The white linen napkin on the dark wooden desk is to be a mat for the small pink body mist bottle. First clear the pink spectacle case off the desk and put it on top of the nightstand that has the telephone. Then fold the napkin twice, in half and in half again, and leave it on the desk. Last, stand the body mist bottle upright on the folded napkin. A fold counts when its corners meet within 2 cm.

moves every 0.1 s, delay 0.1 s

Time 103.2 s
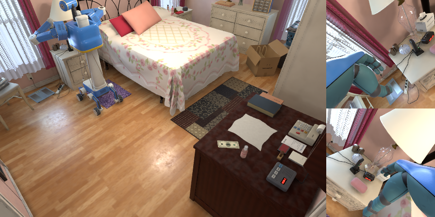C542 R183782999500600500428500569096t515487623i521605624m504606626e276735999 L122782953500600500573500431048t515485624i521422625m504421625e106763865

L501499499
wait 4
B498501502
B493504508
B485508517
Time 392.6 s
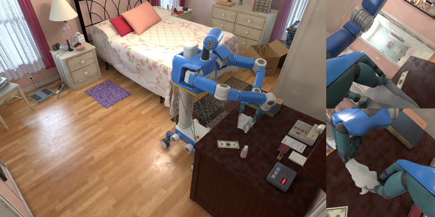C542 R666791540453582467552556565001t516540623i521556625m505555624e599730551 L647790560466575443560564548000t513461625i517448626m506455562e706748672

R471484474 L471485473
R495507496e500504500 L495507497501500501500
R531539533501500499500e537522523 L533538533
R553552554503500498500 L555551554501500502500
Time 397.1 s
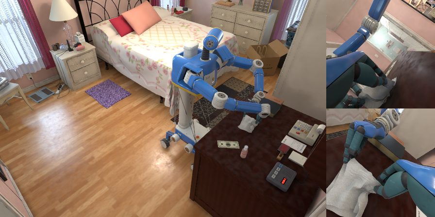C542 R682810555482598499567513573001t516540623i521556625m505555624e596747549 L664811577464575445558565550000t513461625i517448626m506455562e707759689

R499499501503500497500 L500500501
R498499500502501497500 L499500501
R498499500502501497500 L499500501501500500500
R498499500503501497500
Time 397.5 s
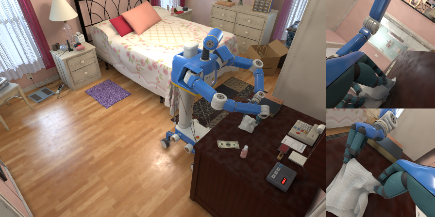C542 R682810556486599503568508573001t516540623i521556625m505555624e594749548 L664811577464575445558565550000t513461625i517448626m506455562e707759689

R498499500503500497500 L500499501
R499499500503500497500
R499499501503500497500 L500499501
R499500501503501497500 L500499502
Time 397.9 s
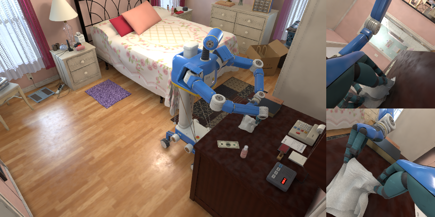C542 R682810556490599507569502573001t516540623i521556625m505555624e592751547 L665811578464576445558564551000t513461625i517448626m506455562e707759689

R499500501503501497500 L500500502
R499499501502500497500
R499499501502500497500 L500500501500500501500
R499500501503500497500
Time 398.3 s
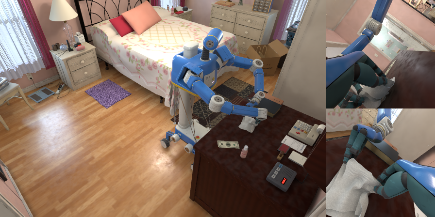C542 R682810556494599511569496572001t516540623i521556625m505555624e591753546 L665812578464576445558564551000t513461625i517448626m506455562e707759689

R499500501503501497500
R499500501503501497500 L500499501
R499499501503501497500
R500500501503500497500 L500500502
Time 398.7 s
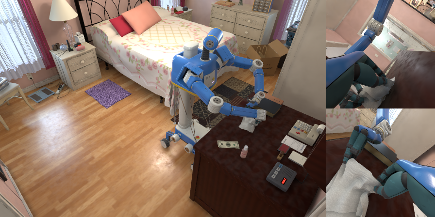C542 R682811556498599515569491571001t516540623i521556625m505555624e589755546 L665812578463575445557565551000t513461625i517448626m506455562e707759690

R500500501502500497500
R500500502503500497500 L500500501
R500499502503501497500 L500499501
R499500501503501498500 L500499501
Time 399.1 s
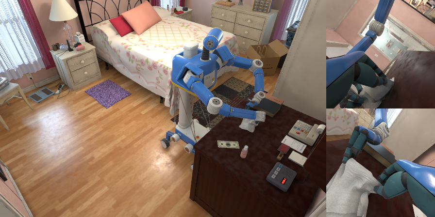C542 R683811557503598518569485571001t516540623i521556625m505555624e588757545 L666812579463575445557565551000t513461625i517448626m506455562e707760690

R499500501502500497500 L500499501
R499500501503500497500 L500500501
R500500502503500497500 L500500502
R500500502503501497500
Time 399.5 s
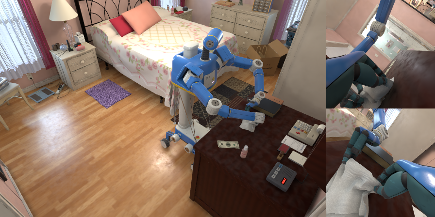C542 R683812557506597522569480569001t516540623i521556625m505555624e587759545 L666813579463575445557565551000t513461625i517448626m506455562e707760690

R500500502502501497500 L500499501
R499499501502501497500 L500499501
R499500501503500497500
R500500501503500497500 L500500501
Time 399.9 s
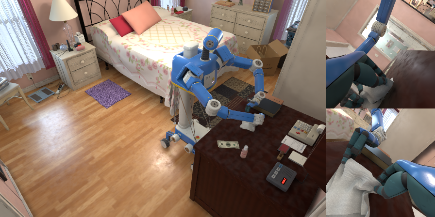C542 R684812558510596526569474568001t516540623i521556625m505555624e586762545 L666813579463575445557565551000t513461625i517448626m506455562e707760691

R500500502503500497500 L500500502
R500499502503501497500
R499500501503501497500
R499500501503500497500 L500499501501500500500
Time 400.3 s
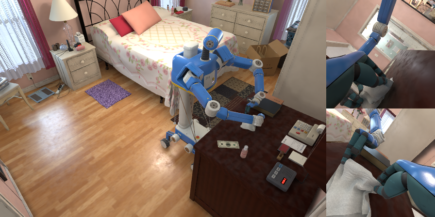C542 R685813558514594530568469566001t516540623i521556625m505555624e585764546 L667813580463575445557565551000t513461625i517448626m506455562e707760691

R500500501503500497500
R500500502502500497500 L500499501
R500500501502501498500e499502502 L500499501
R499500501503501497500e501502501 L500499501
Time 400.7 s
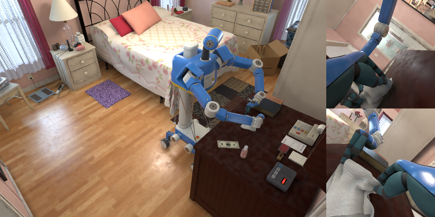C542 R685813559518592533567463565001t516540623i521556625m505555624e584767546 L667813580463576446557564551000t513461625i517448626m506455562e707759691

R499500501
L499499501
R500498501500500499500 L499499501
hold
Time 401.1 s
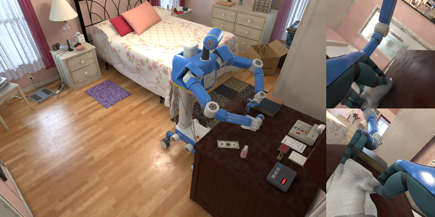C542 R685814559521591536566460563000t516540623i521556625m505555624e584767546 L667814580463576446557564551000t513461625i517448626m506455562e707759691

hold
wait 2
R499499501500500501500 L499499500
R499499502499500502500
R500500502498499502500 L499500501
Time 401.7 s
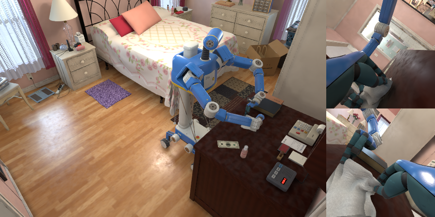C542 R685814559521591536566460563000t516540623i521556625m505555624e584767546 L667814580463576446557564551000t513461625i517448626m506455562e707759691

R500500502497499502500
R500500502497500502500 L499500501500500501500
R500499502498500502500 L499500501
R500500502498500502500 L499500501
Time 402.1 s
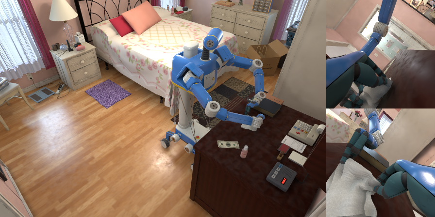C542 R686814560518593532567465565000t516540623i521556625m505555624e585766547 L667814581463575446556565551000t513461625i517448626m506455562e707760691

R501500502498499502500 L499500501
R501500502498499502500
R500499502497500502500 L499500501
R499500502497500503500 L500500500
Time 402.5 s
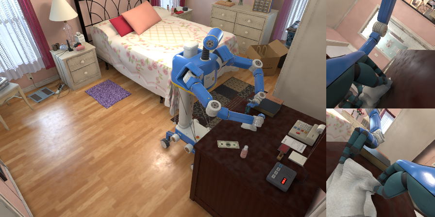C542 R686815560514594530568468567000t516540623i521556625m505555624e587765547 L667815581463575446556565551000t513461625i517448626m506455562e707760691

R500499502 L499500500
R500500502498500502500 L499500501
R500500502497500502500 L499501501
R500500502497499502500
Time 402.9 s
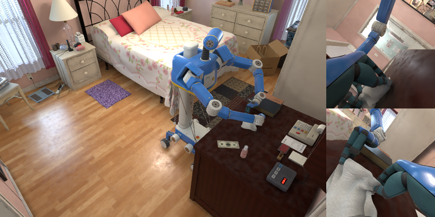C542 R687815561512596527569472567000t516540623i521556625m505555624e588763547 L667815581463575446556565551000t513461625i517448626m506455562e707761691

R500500502498499502500 L499500501
R500500502498500503500 L499500501501500500500
R500499502498500503500 L500500501
R500499502498500502500
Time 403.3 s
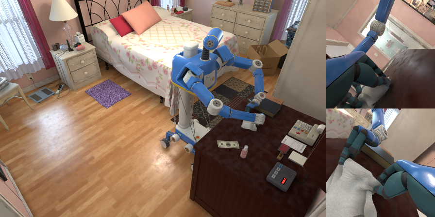C542 R687816561507597524569478569000t516540623i521556625m505555624e590762548 L668816581463576447556564552000t513461625i517448626m506455562e707761691

R500500502498500502500 L499500501
R500500502498499502500
R500500502497499502500 L499500501
R500500502497500502500
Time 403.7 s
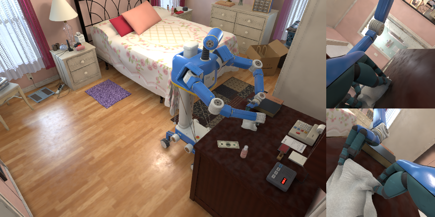C542 R687817562504598521569482570000t516540623i521556625m505555624e592761549 L668817581463576447556564552000t513461625i517448626m506455562e707761691

R500500502498500502500 L499500501
R500500502498500502500 L499500500500500501500
R500500502498499502500 L499500500
R500500502498499502500 L499500500
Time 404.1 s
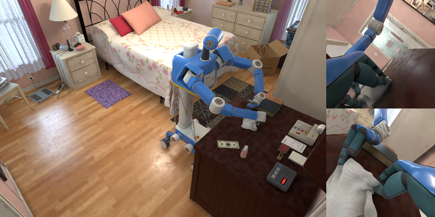C542 R688817562501598518570486570001t516540623i521556625m505555625e593759549 L668817581462576447556565552000t513461625i517448626m506455562e707761691

R500500502498500502500
L499499501
R499499501499500500500
hold
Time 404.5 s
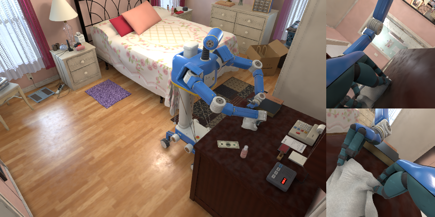C542 R688818563499599515570490571001t516540623i521556625m505555625e595758550 L668817581462575447556565552000t513461625i517448626m506455562e706762691

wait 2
R500498501
Rt500505498i499496498m500501499
R501497502t500494500i500505500m500508500
R501497502t499486502i500511501m500512501
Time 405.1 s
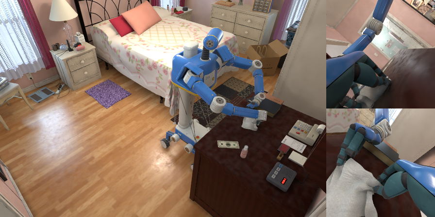C542 R688817563499599515569490571001t516540623i521556625m505556624e595758550 L668817582462575447556565552000t513461625i517448626m506455562e706762691

R502497502t499485502i500512501m500511501
R501498502
R500498502t500496500
Ri500501500
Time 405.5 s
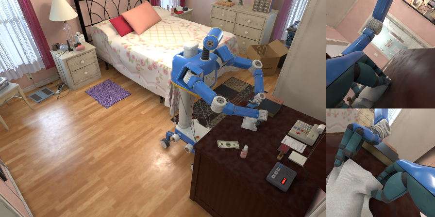C542 R690817563499599515569490571027t515526625i521568626m505568625e596758551 L668817582462575447556565552000t513461625i517448626m506455562e706762691

hold
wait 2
R498492500
R498485500
R499479500
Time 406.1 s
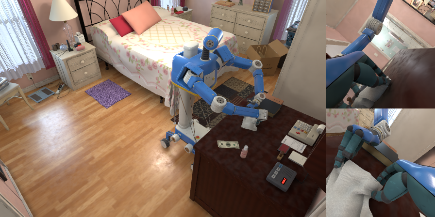C542 R690815564499599515569490571028t515526624i521569626m505568625e596758551 L668817582462575447556565552000t513461625i517448626m506455562e706762691

R498479500
R495479499e496488495
R491482498501501499500e490490492
R484488497501505497500
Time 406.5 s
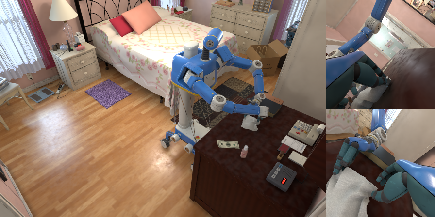C542 R689808563499599515569490571028t515526624i521569626m505568625e595754549 L668817582462575447556565552000t513461625i517448626m506455562e706762691

R478493496501509494500
R469499495502512492500
R463502495503514490500
R459504494503515489500e437503482
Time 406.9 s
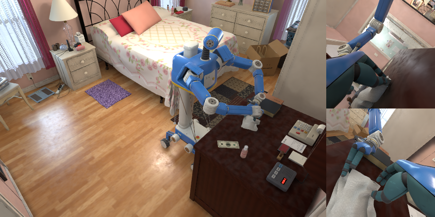C542 R682806562508598516576484563028t515526624i521569626m505568625e580753541 L668817582462575447555565552000t513461625i517448626m506455562e706762691

R458504495503515489500
R459504496503515490500
R460504496503515490500
R463504496502514491500
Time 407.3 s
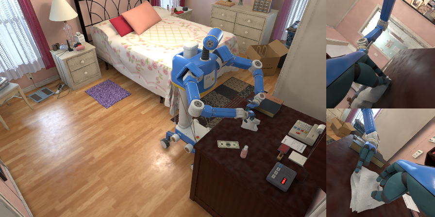C542 R664808559528595515585468542028t515526624i521569626m505568625e554753535 L668817581462576447556565552000t513461625i517448626m506455562e706762691

R466504497502512491500
R474503498502509493500
R483502499501506496500
R493500500501503498500
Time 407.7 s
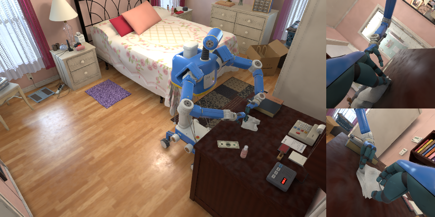C542 R652810557541590512586457527028t515526624i521569626m505568625e535752536 L668817581462576447556565552000t513461625i517448626m506455562e706762691

R498499500
R500499501500500500500
hold
hold
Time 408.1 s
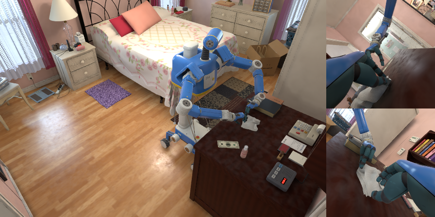C542 R651810557542590512586456525028t515526624i521569626m505568625e532752537 L668817581462576447556565552000t513461625i517448626m506455562e706762691

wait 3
R500499501
hold
R500499501
hold
hold
L500499501501500499500
L500499502502500499500
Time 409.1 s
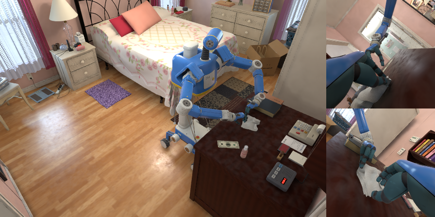C542 R651810557542590512586457526028t515526624i521569626m505568625e533752537 L668817581462576447556565552000t513461625i517448626m506455562e706762691

L499498503502500499500
L499499503502500499500
L500499503502500498500
L500499502502500498500
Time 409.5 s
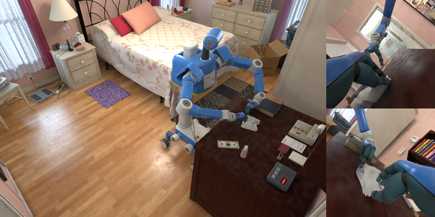C542 R651810557542590512586457526028t515526624i521569626m505568625e533752537 L668818582463578449556563554000t513461625i517448626m506455562e707760691

L500498502502500498500
L499499503
L499499503502499499500
L499499503502499499500
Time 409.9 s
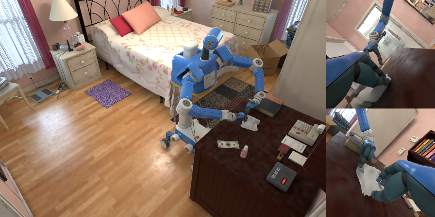C542 R651810557542590512586457526028t515526624i521569626m505568625e533752537 L668818583465580451558560555000t513461625i517448626m506455562e707758691

L500498502502500498500
L500499503502500498500
hold
L499499503502500499500
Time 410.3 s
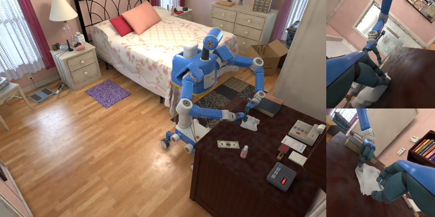C542 R651810557542590512586457526028t515526624i521569626m505568625e533752537 L668818584467582453559557558000t513461625i517448626m506455562e708755691

hold
L500498501
hold
hold
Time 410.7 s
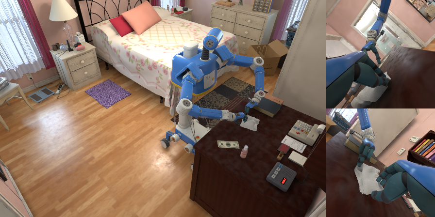C542 R651810557542590512586457526028t515526624i521569626m505568625e533752537 L668818584468583455559555559000t513461625i517448626m506455562e708754691

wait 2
Rt509504500i501508501m500503501
Rt534519495i502526500m499516505
Rt549539481i504556487m499546501
Rt542555465i504559476m500572483
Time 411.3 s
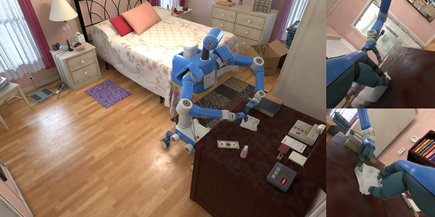C542 R651810557542590512586457526031t527530624i522578627m504573627e533752537 L668818584468583455559555559000t513461625i517448626m506455562e708754691

Rt510560456i503544474m501561476
Rt492543466i502523481m501535479
Rt490521483i501507494
Rt494506496i498493507
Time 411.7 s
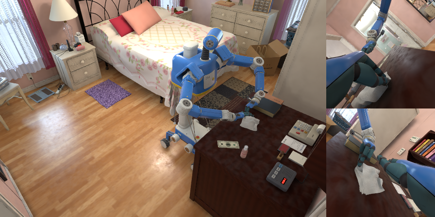C542 R651810557542590512586457526031t562599578i526641599m505648608e533752537 L668818584468583455559555559000t513461625i517448626m506455562e708754691

Rt497491507i492468523m499475514
Rt490476512i491437528m499422512
Rt480462510i494423517m501401476
Rt468454498i498441504m503426456
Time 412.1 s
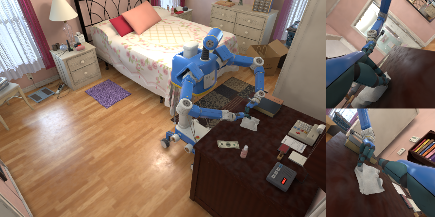C542 R651810557542590512586457526000t552587587i518598626m503595624e533752537 L668818584468583455559555559000t513461625i517448626m506455562e708754691

Rt474465495i499469497
Rt484480494i501488497m501495485
Rt493493497i500497499m500498493
R500499502t498499498m500500495
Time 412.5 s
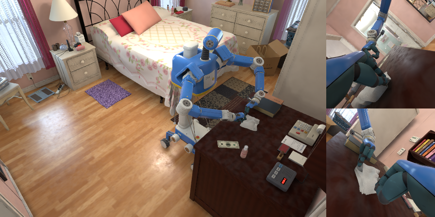C542 R651810557542590512586457526000t524546584i517550625m506544579e533752537 L668818584468583455559555559000t513461625i517448626m506455562e708754691

R501503505t498499499
R502509508t499499498
R503515512t499499498e512501498
R504520514t499500498e516499497
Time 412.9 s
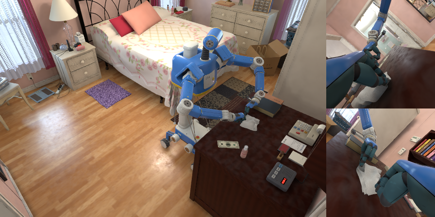C542 R652813559542590512586457526000t522544582i517548624m506544575e534752536 L668818584468583455559555559000t513461625i517448626m506455562e708754691

R504518512i500501500e514503498
R502514507t499501499e509504499
R500509503e504505500
R500506502i500502501e503508501
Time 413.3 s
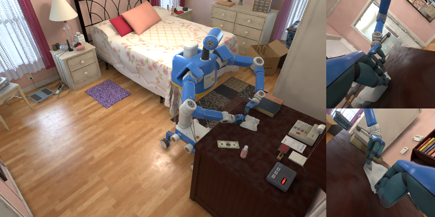C542 R653820563542590512586457525000t521543581i518546624m506544575e539752536 L668818584468583455559555559000t513461625i517448626m506455562e708754691

R500505502i500502501e501509501
R500504502e501507501
R499503501e500506501
Re500504501
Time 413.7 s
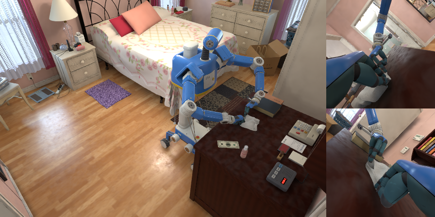C542 R653823563542590512586456526000t521544581i518547624m506544575e539755536 L668818584468583455559555559000t513461625i517448626m506455562e708754691

Ri499500500e501501500
hold
hold
hold
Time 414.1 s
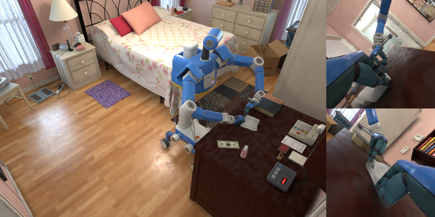C542 R653823563542590512586456526000t521544581i517548625m506544575e539755536 L668818584468583454559555559000t513461625i517448626m506455562e708754691

hold
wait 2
L500499502500499499500
L501500504
L501501506501500499500
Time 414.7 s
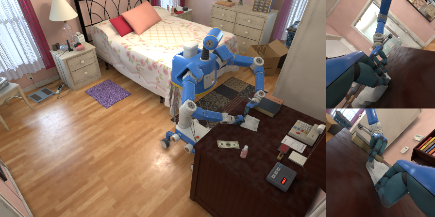C542 R653823563542590512586456526000t521544581i517548625m506544575e539755536 L668818584468583454559555559000t513461625i517448626m506455562e708754691

L501501505
L501500503
hold
hold
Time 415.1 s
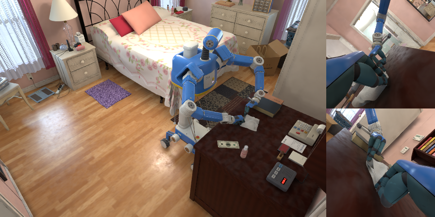C542 R653823563542590512586456526000t521544581i517548625m506544575e539755536 L669819586469584455560554559000t513461625i517448626m506455562e708753692

hold
Lt503483494i503515494m500500501
Lt503494497i501505498m500501505
Lt501506499i498492500m500502510
Lt500510499i495488499m500500508
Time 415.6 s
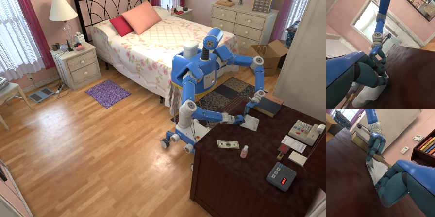C542 R653823563542590512586456526000t521544581i517548625m506544575e539755536 L669819586469584455560554559000t515461625i520448626m506455564e708753692

Lt501511499i496487499m500500506
Lt500507500i498492500
Lt500502500
Li500500501m500500501
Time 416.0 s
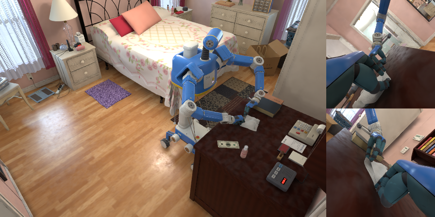C542 R653823563542590512586456526000t521544581i517548625m506544575e539755536 L669819586469584455560554559010t515471624i515435626m507456574e708753692

Li500501500
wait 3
L496497505
L493495509
L491494512
L492493513
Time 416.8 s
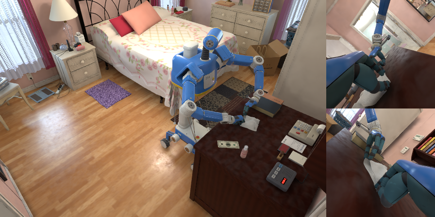C542 R653823563542590512586456526000t521544581i517548625m506544575e539755536 L667818588469584455560554559010t515471624i515436625m507456574e708752693

L492488513502498499500
R500499501 L493480513503496498500
R499497501 L493468515505494496500
R499496501i500499500 L493460519506492496500
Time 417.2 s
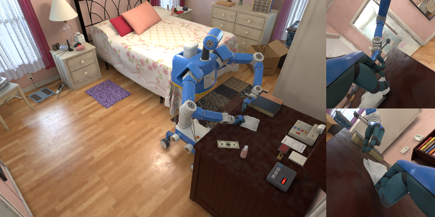C542 R653823563542590512586457526000t521544581i517548625m506544575e539755536 L665812594472586456558551563010t515471624i515436625m507456574e709747698

R499494501 L494460520507489496500
R499493502 L495465521507486497500
R499492501i500501500 L497471521507484498500
R498490499 L498473522507484498500
